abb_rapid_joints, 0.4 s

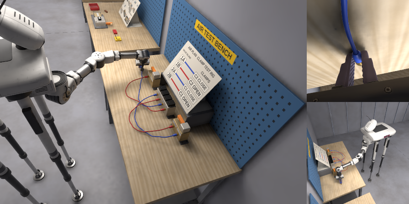R joints -44 93 102 49 -68 -80 -86, 910 351 880, 12 52 -85, -98 22 0, 14. Torso joints 610. Base. Camera 298 -894 1880, 38 59 -72, 89 -44 11
MoveAbsJ [-43.8,93.4,102.0,48.5,-68.5,-79.6,-86.0], vmax, fine, tool0;
g_MoveTo 14.2;
Set_torso [610.3];
Set_base [0.0,0.0,0.0];

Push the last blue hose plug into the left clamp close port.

MoveAbsJ [-54.4,99.4,99.9,70.1,-70.7,-80.1,-85.6], vmax, fine, tool0;
g_MoveTo 0.2;
Set_base [0.2,0.0,0.0];
